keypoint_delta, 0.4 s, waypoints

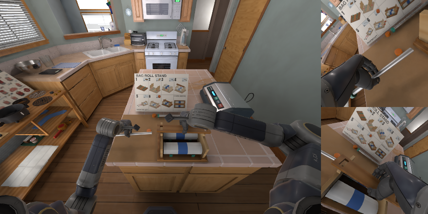R 116 443 340, 0 100 1, 1 -1 100, 37, tips 16 21 124, 21 72 125, 4 72 125, -12 72 121, -28 70 110. L -190 551 381, 0 100 0, -1 0 -100, 11, tips 15 -32 124, 21 -58 125, 4 -58 125, -13 -57 122, -27 -55 109. Base. Head 0 41. Camera 1533, 0 66 75, 100 0 0

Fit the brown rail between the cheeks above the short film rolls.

R500509497501499512500500484t500521495i499488497m500495498r500497499l500500500 L499499501500500510500500488t499481493i500509496m500509496r500502499l500500500 B500500500 E500500
